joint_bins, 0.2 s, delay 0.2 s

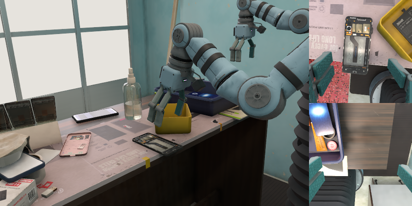R joints 70 0 45 0 -115 0, 552 -212 936, 0 0 -100, 0 -100 0, 120. L joints 30 25 98 22 -112 6, 465 353 854, 27 7 -96, 9 -99 -5, 94. Torso joints 298. Camera -60 879 1120, 71 -65 -29, -68 -73 -4

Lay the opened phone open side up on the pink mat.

128 128 129 128 127 128 255 127 130 128 131 129 128 199 128
